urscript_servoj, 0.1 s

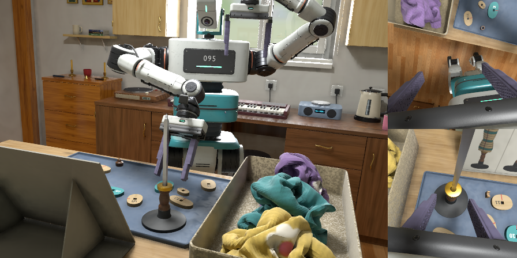R joints 94 16 -107 78 -119 73 -87, 652 -124 133, 53 -22 -82, -39 -92 0, 69. L joints 126 31 -69 105 -46 115 -89, 280 120 455, 0 0 -100, 0 -100 0, 128. Torso joints 403. Base. Camera 1606 -98 514, -97 3 -25, 2 100 4
servoj([1.6345, 0.2814, -1.8739, 1.3560, -2.0846, 1.2821, -1.5131]) # right
rq_move(117) # right
servoj([2.1910, 0.5449, -1.1970, 1.8380, -0.7962, 2.0095, -1.5595]) # left
rq_move(0) # left
set_torso([0.403])
set_base([0.000, 0.000, 0.0000])

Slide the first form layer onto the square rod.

servoj([1.6391, 0.2821, -1.8726, 1.3797, -2.0828, 1.2980, -1.4961]) # right
set_base([0.000, 0.000, -0.0001])
